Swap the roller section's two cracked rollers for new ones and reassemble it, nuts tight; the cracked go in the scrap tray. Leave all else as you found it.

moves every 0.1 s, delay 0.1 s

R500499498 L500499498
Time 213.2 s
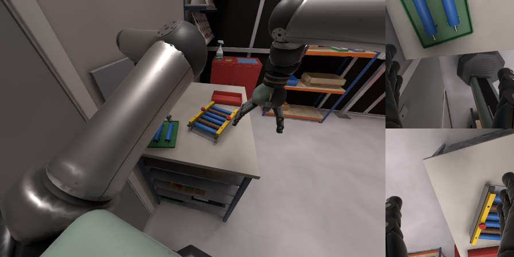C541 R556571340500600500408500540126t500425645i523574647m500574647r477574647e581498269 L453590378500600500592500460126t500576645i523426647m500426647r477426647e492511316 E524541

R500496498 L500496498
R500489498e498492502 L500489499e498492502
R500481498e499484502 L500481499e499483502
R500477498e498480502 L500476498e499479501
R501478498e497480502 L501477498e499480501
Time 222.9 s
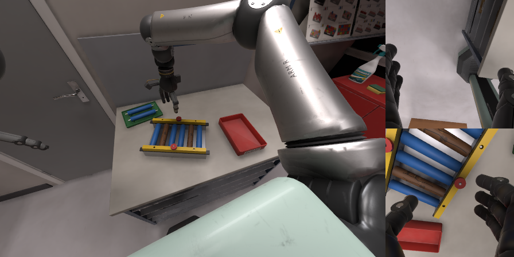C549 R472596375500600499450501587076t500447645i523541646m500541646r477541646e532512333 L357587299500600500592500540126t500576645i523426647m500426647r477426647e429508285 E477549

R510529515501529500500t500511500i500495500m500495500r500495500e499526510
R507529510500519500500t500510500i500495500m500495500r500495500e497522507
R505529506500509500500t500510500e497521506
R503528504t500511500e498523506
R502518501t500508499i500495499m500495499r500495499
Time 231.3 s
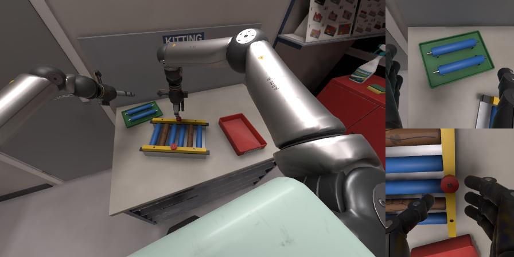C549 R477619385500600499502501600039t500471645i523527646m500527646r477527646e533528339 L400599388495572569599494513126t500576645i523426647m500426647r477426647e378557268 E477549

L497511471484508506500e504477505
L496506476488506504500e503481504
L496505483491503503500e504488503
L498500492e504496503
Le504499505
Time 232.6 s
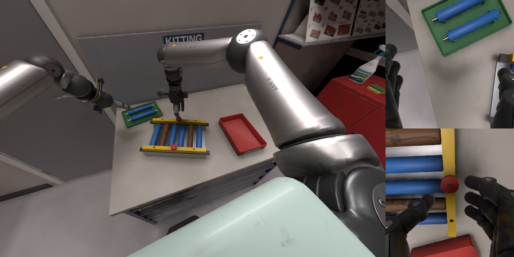C549 R477619385500600499502501600039t500471645i523527646m500527646r477527646e533528339 L399604376495585552600505502126t500576645i523426647m500426647r477426647e379546269 E477549

L512484494498503500500t500493500i500507500m500507500r500507500e505481503
L524488488495505500500t500490500i500510500m500510500r500510500e508479505
L537499481492508500500t500489500i500510500m500510500r500510500e511479507
L545505476491510500500t500490500i500511500m500511500r500511500e514477509
L548507475490510500500t500492500i500511500m500511500r500511500e518474510
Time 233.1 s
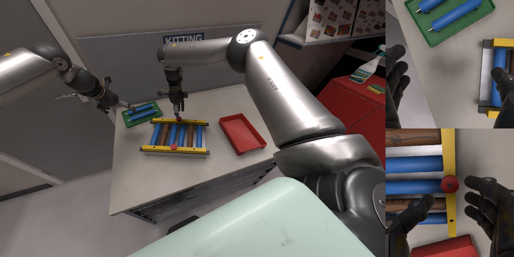C549 R477619385500600499502501600039t500471645i523527646m500527646r477527646e533528339 L411601369500590544600504491109t500564645i523438647m500438647r477438647e381537270 E477549

L548507475490510500500t500494500i500511500m500511500r500511500e522472512
L548507474489511501500t500495500i500511500m500511500r500511500e525478514
L548506472489511502500t500494500i500511500m500511500r500511500e526482514
L549506471490511502500t500493499i500511500m500511500r500511500e528485515
L549506472490511502500t500491499i500511500m500511500r500511500e529490516
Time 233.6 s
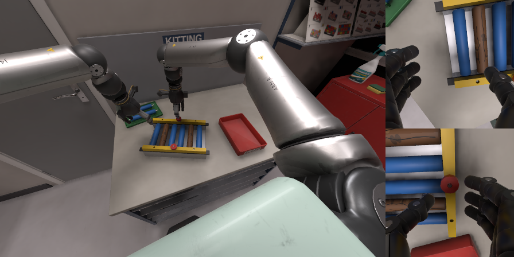C549 R477619385500600499502501600039t500471645i523527646m500527646r477527646e533528339 L438606355505597525596503471084t500556646i523454647m500454647r477454647e392523275 E477549

L550507474490510502500t500490500i500512500m500512500r500512500e535491518
L552507475490511503500t500490500i500512500m500512500r500512500e542489518
L551507476490511503500t500490500i500506500m500506500r500506500e544494518
L546510478491510504500t500490500i500505500m500505500r500505500e544496516
L539515480492509504500t500490500i500504500m500504500r500504500e542497513
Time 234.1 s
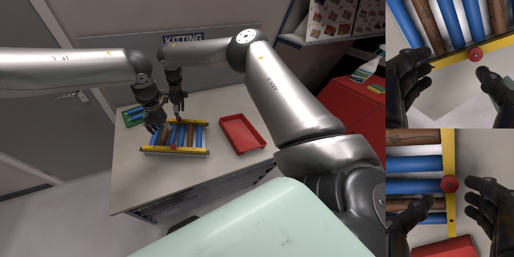C549 R477619385500600499502501600039t500471645i523527646m500527646r477527646e533528339 L465610341503600506588501452058t500543645i523468647m500468647r477468647e411517284 E477549

L524520487495506502500t500489500e527505510
L510521493498502500500t500497499i500503499m500503499r500503499
L501514496t500486497i500508498m500508498r500508498
L499505498t500498500i500501500m500501500r500501500
Lt500498500
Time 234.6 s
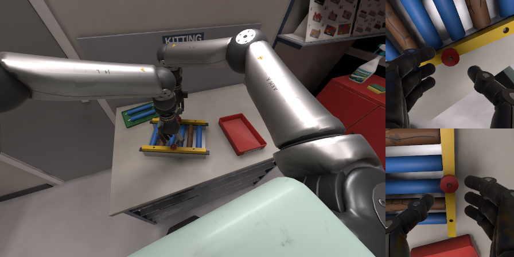C549 R477619385500600499502501600039t500471645i523527646m500527646r477527646e533528339 L474619336500600500584500446039t500531644i523475646m500475646r477475646e423519289 E477549

Lt500500501i500497501m500497501r500497501
R500501498 L501499498500501500500i500498500m500498500r500498500
R500511498 L500504497500508500500
R499522498500498500500 L500510497500516500500
R500525499 L500514497500520500500
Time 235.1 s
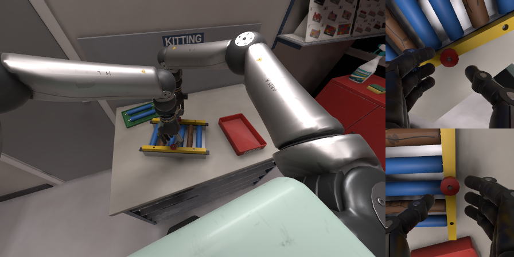C549 R477623385500600499501501600039t500471645i523527646m500527646r477527646e532529339 L474621336500600500579500439040t500530645i523472646m500472646r477472646e423519289 E477549

R500521499 L499515497500520500500
R500512498 L499516496501513500500
L499516497
L499510498
hold
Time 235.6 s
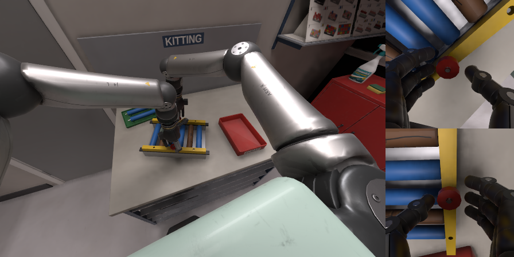C549 R477630385500600499500501600039t500471645i523527646m500527646r477527646e532535340 L474630335500600500563500422040t500530645i523472646m500472646r477472646e424522290 E477549

hold
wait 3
R500498497 L499499498
L498499498
hold
hold
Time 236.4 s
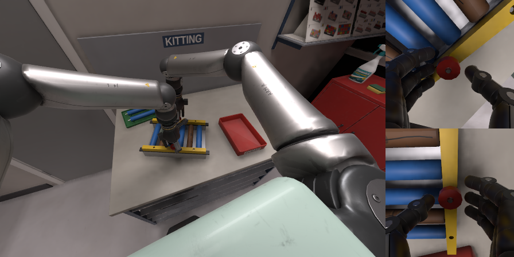C549 R477630385500600499500501600039t500471645i523527646m500527646r477527646e532534340 L474630335500600500563500422040t500530645i523472646m500472646r477472646e424523290 E477549

hold
L500499500500498500500t500497500i500503500m500503500r500503500
L500499501500497500500t500493500i500507500m500507500r500507500
L500499500500495500500t500490500i500510500m500510500r500510500
L500499499500492500500t500492498i500504499m500504499r500504499
L500499499500485500500t500480492i500509497m500510497r500509497
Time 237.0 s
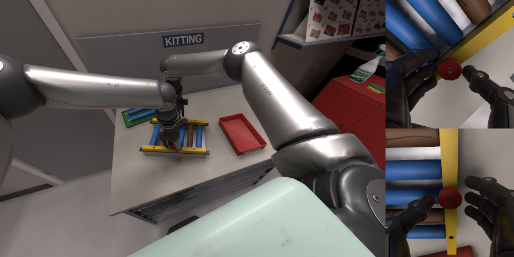C549 R477630385500600499500501600039t500471645i523527646m500527646r477527646e532534340 L474630336500600500567500425030t500525645i523478646m500477647r477478647e424523290 E477549

L500500499500476500500t500470485i500514495m500516494r500514495
L499499499500461500500t500469484i500514495m500518494r500514495
L498498500501448500500t500470485i500512496m500522493r500512496
L497499501501441500500t500473487i500506498m500524492r500506498
L496499500500441500500t500477489i500502500r500501500
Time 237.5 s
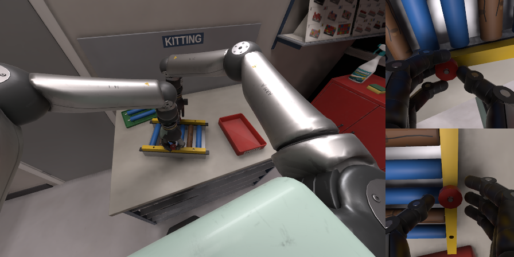C549 R477630385500600499500501600039t500471645i523527646m500527646r477527646e532534340 L475630335500600500597500476024t500517643i523493641m500475647r477493641e422529292 E477549

L495499499500441500500t500481492i500498502m500519495r500498502e496509501
L495499498500441500500t500484493i500495502m500518495r500495502e498503500
L496499497500441500500t500486495i500495503m500516496r500495503e500500500
L496499496500440500500t500488496i500495502m500514497r500495502e499502500
L497500496500441500500t500490497m500516496r500496502e499502500
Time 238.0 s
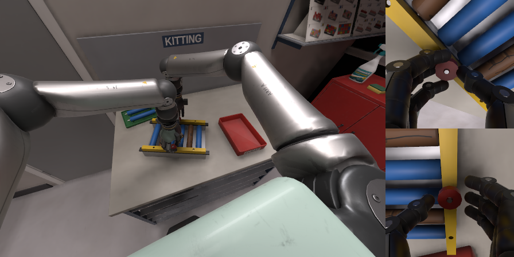C549 R477630384500600499500501600039t500471645i523527646m500527646r477527646e532534340 L475630336500600500565500576025t500518644i523492643m500476647r477492643e420532292 E477549

L497500496499441500500t500490497i500497501m500514496r500497501e501499500
L498500496499441500500t500491497i500497501m500511497r500497501e501503501
L499500496500442500500t500492497i500497501m500509498r500497501e501503501
R500499498 L499500496500441500500t500493497i500497501m500511497r500497501e501503501
L499500496500441500500e500500500
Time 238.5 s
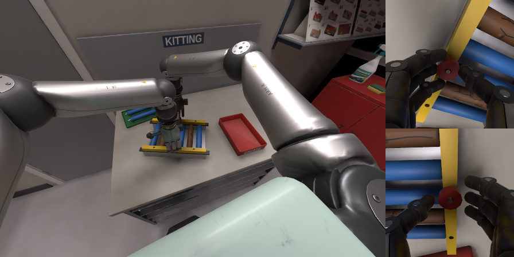C549 R477630384500600499500501600039t500471645i523527646m500527646r477527646e532534340 L474629336500600500461500592026t500520645i523487645m500477647r477487645e420532292 E477549

L500501496500441500500t500492497e500501500
L500501497500441500500t500490497i500501500m500511497r500501500e501503501
L500500497499441500500t500488496i500502499m500512496r500502499e503501501
L501500497500442499500t500487495m500513496e501503501
L501500498500442500500t500486495i500503499m500514496r500502499e500501500
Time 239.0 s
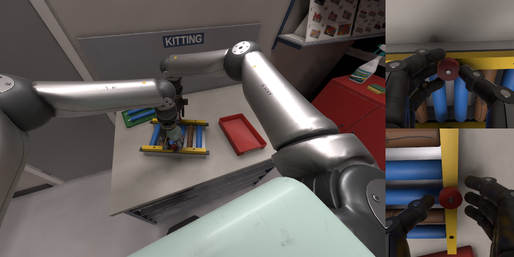C549 R477630384500600499500501600039t500471645i523527646m500527646r477527646e533534340 L474630336500600500400500505026t500520645i523486645m500477647r477486645e420532292 E477549

L501500498500445500500t500487496i500502500e502503501
L501500498500444500500e502502501
L501500499500442499500e500500500
L501500500500442500500e499502500
L500500500500444500500t500489496i500499500m500513496
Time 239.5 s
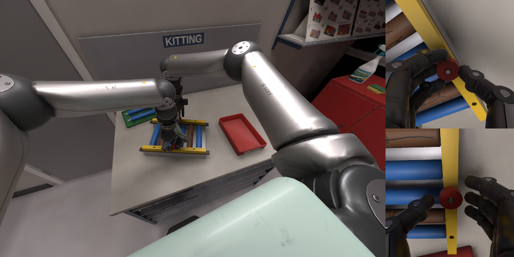C549 R477630385500600499500501600039t500471645i523527646m500527646r477527646e532534340 L474630336500600500449500414025t500520645i523489645m500477647r477488644e420532292 E477549

L500500500501464500500t500490497i500498500m500512497r500499501
L500500500501486500500t500491497
hold
Lr500499500
Rt500501500i500499500m500499500r500499500 L499500500500501500500t500493498m500509497
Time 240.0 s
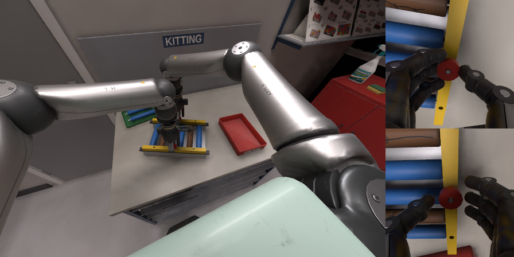C549 R477630385500600499500501600039t500471645i523527646m500527646r477527646e532534340 L474629335500600500502500400025t500520645i523487645m500477647r477487645e419535292 E477549

R500499499501499500500t500504500i500496500m500496500r500496500 L499500500500502500500t500497499m500504499
R499500500501497500500t500508500i500492500m500492500r500492500 L500500500500504500500t500501500m500499500
R499500499500495500500t500504500i500498500m500498500r500498500 L500500500500505500500i500499500
R500500498500493500500t500508498i500497499m500497499r500497499 L499500500500507500500m500499500r500499500e503496500
R500499498500486500500t500518493i500491497m500491497r500491497 L499500499501515500500t500501500i500498500m500499500r500498500
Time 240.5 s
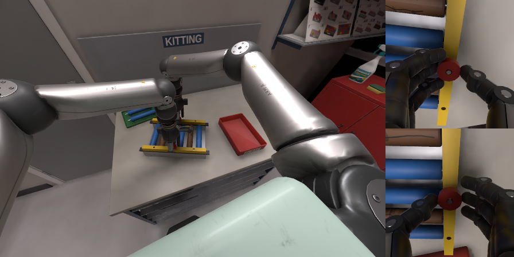C549 R477630385500600500496500600030t500475645i523522646m500523646r477522646e532534340 L474630336500600499498499400028t500522645i523487645m500476647r477486645e419535292 E477549

R500498499500477500500t500530486i500484495m500483495r500484495e493493497 L499499499501524500500t500502500i500497500m500497500r500497500
R500497499500462500500t500530485i500484495m500482494r500484495 L499499499500538500500t500506500i500491501m500494500r500491501
R500497500500449500500t500529485i500488496m500479493r500488496 L500499499500551500500t500508499i500489501m500493499r500489501
R499497501500444501500t500527486i500493498m500476492r500493498 L500499499500556500500t500506499i500490501m500496499r500490501e508484498
R498497501500444501500t500523489i500498500m500476493r500498500 L499499499500555500500t500503500i500493501m500499500r500493501
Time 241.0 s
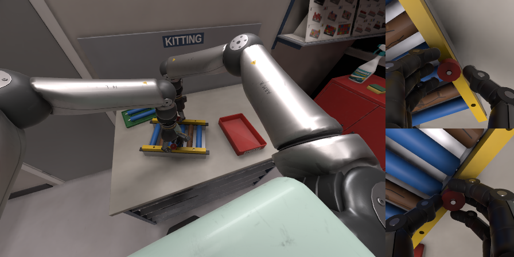C549 R477630384501600499433501575024t500483643i523506641m500524646r477506641e531530339 L474629336500600500434500425041t500528645i523478646m500470647r477477646e421530292 E477549

R497497501501444500500t500519492i500502502m500478494r500502502e492496497 L499499499500555500500m500502500
R496498500501444500500t500516493i500504502m500482495r500504502e494501499 L498499499500556500500
R496498499500443500500t500513495i500505503m500484496r500505503e495501499 L498499499500556500500m500502500
R496498498500444500500t500512495i500505502r500505502e495501499 L499499498500555499500
R496498497500444500500t500510497i500504502r500504502e495502499 L500499498500556499500
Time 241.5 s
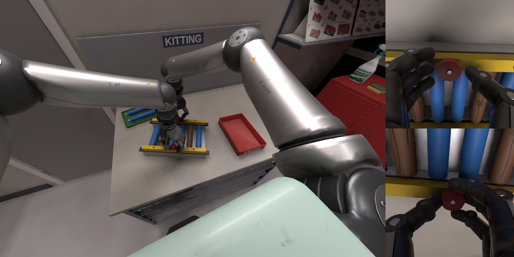C549 R477630385500600500402500479024t500482643i523508643m500524647r477508643e530527338 L474630336500600500402500520041t500530645i523473646m500471647r477472647e425521290 E477549

R497498496500443500500i500503501m500485496r500503501e495503500 L499499498500556500500
R497498496500443500500t500510497i500503501m500487497r500503501e495501499 L499499498500555500500
R498499496500444500500m500488497e495501499 L500499498500555500500
R499499496500444500500t500510496m500489497e495502500 L500499499501555500500
R499499496500443500500t500509496i500502500m500490497r500502500e496503500 L499499499501556499500e504497500
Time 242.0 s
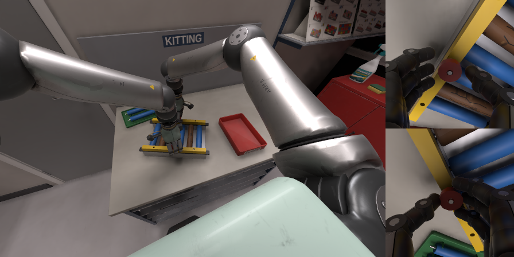C549 R477630385500600501470500405025t500480645i523512645m500522647r477512645e530526337 L474629336500600500470500595041t500530645i523473646m500472647r477472647e433513287 E477549

R499499496500443500500t500509497e496503500 L499499498500556500500e499502501
R499499496500444499500t500510496i500501500r500501500e496502499 L500499497500555500500e500503501
R500499496500444500500t500514495i500498500m500488497r500498500e496502500 L500498498500555500500e500503501
R500499496500445500500t500516494i500497499m500487496r500497499e497503500 L500499498500555500500e501502501
R500499496500445500500e497504500 L499499498500555500500e502501501
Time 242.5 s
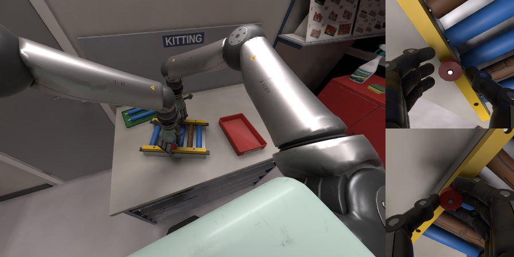C549 R477630385499600500562501421025t500479645i523514645m500522647r477514645e530525337 L474629336500600500561500579041t500530645i523473646m500472647r477472647e434511287 E477549

R501499496500444500500i500498499r500498499e495502499 L500499498500555500500e500502501
R501499496500444500500t500514495i500499500r500499500e495500499 L500499499500555500500e499504502
R501499496500444499500e496502500 L500499499500555500500e500502501
R502499497500445499500t500513496i500501501r500501501e496504500 L500499498500555499500e501501501
R502499497500445500500t500512496m500488497e498505501 L500499498500555500500e501501501
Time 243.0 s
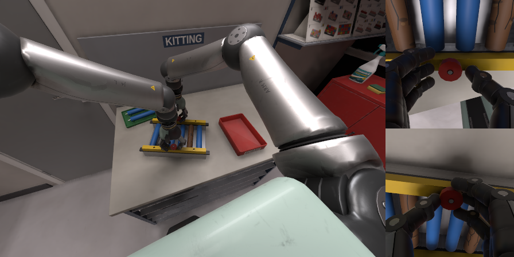C549 R477630384500600500597500526025t500480644i523511644m500522647r477511644e530525337 L474630336500600500597500476041t500530645i523473646m500472647r477472647e435511287 E477549

R501499498500446500500t500510497i500502501r500502501 L500499498500554500500
R501499498500463500500t500509497m500490497 L500499499500537500500
R502499498500485500500t500507498i500502501r500502501 L499499499500514500500
Rt500506498m500490497
R501499499i500502500r500502500
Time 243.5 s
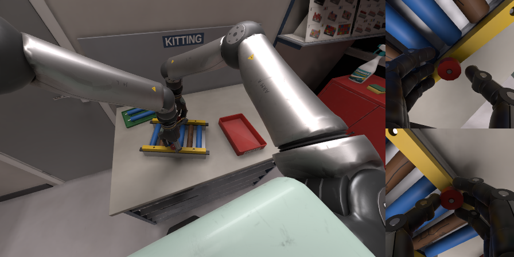C549 R476630384500600500562501579025t500480645i523513645m500523647r477513645e528524337 L474630336500600500563500422041t500530645i523473646m500472647r477472647e437509286 E477549

Rt500505498m500492498 Lt500499500m500501500r500501500
R501499498500502500500t500502499i500501500m500497499r500501500 L500500498501498500500t500495500i500504500m500504500r500504500
R501499498500504500500t500501500i500499500m500501500r500499500e500509502 L500500498501497500500t500492500i500507500m500508500r500508500e494507503
R501499499500505500500t500499500i500499500r500499500e501511503 L500500499500496500500i500509500m500510500r500505500e492510504
R500499499500507500500i500501500m500501500r500501500e500509503 L500499500500494500500i500504500m500505500r500505500e494510504
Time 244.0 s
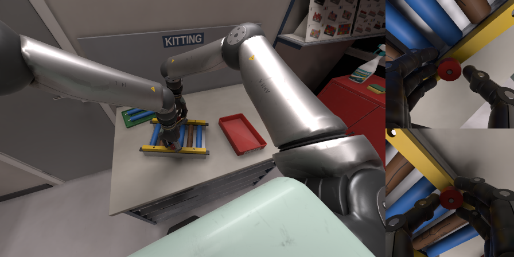C549 R477630384500600499564501577027t500479645i523514645m500524647r477514645e529525337 L474630336500600500565500424031t500525645i523477646m500476647r477477647e435510287 E477549

R500499499500513500500t500499500m500501500e501512504 L500499499500486500500t500499500i500504500m500499500r500504500e489513505
R501500499500522500500t500498500i500503500m500503500r500503500 L500499499500477500500t500489496i500503499m500505498r500505499e486517506
R500500499500537500500t500494500i500508501m500506500r500508501 L499499499500464500500t500477490i500510496m500513495r500510496
R500499499500550499500t500491499i500512501m500506499r500512501 L499499499500451500500t500470485i500514495m500518494r500514494
R500499498500555499500t500492499m500503499 L499499499500444500500t500473487i500511496m500517494r500511496
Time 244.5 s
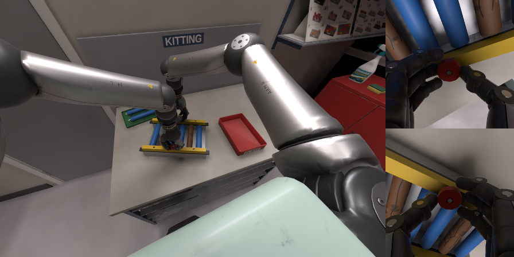C549 R477630385499600499592501539036t500474645i523518646m500528647r477518646e532530339 L474630336500600500592500462024t500520644i523486644m500478646r477486644e429517289 E477549

R499499498500555500500t500496500i500507501r500507501 L497499500500444500500t500476489m500519494
R499499498500557500500t500499500m500498500 L496498499500442501500t500480491i500501500r500501500
R499499498500558499500t500501500i500502500r500502500 L496498499500442501500t500483493i500498501m500517495r500498501
R499499497500557499500 L496498498500443500500t500486495i500497502r500497502e493513502
R499499497500557500500i500501500r500501500e497505500 L496498497500443500500t500488496i500496502r500496502e493510501
